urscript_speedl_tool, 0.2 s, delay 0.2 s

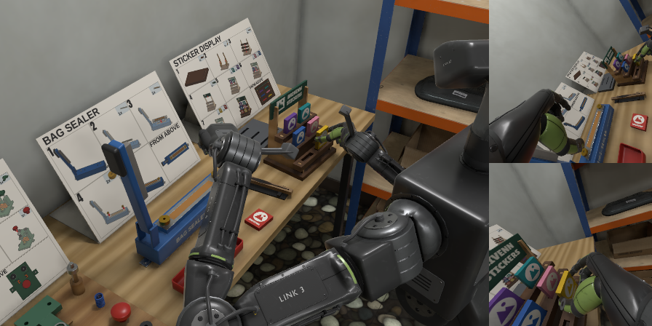R 241 856 1283, -66 52 55, 64 0 77, 29, tips 15 16 124, 16 76 125, 6 45 63, -10 43 56, -22 42 51. L -45 647 869, -17 91 37, 16 39 -91, 41, tips 15 -8 124, 14 -85 125, 6 -43 74, -10 -41 66, -21 -39 60. Base. Camera 946, 0 60 80, 100 0 0

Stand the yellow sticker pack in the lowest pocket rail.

speedl(in_tool([-0.004, -0.001, 0.001, 0.00, 0.00, 0.00]), a=5) # right
rq_move(217) # right
set_thumb([0.000, 0.000, 0.000]) # right
set_index([0.000, 0.000, 0.000]) # right
set_middle([0.000, 0.000, 0.000]) # right
set_ring([0.000, 0.000, 0.000]) # right
set_little([0.000, 0.000, 0.000]) # right
speedl(in_tool([0.000, 0.000, 0.000, 0.00, 0.00, 0.00]), a=5) # left
rq_move(146) # left
set_thumb([0.000, 0.000, 0.000]) # left
set_index([0.000, 0.000, 0.000]) # left
set_middle([0.000, 0.000, 0.000]) # left
set_ring([0.000, 0.000, 0.000]) # left
set_little([0.000, 0.000, 0.000]) # left
set_base([0.000, 0.000, 0.00])
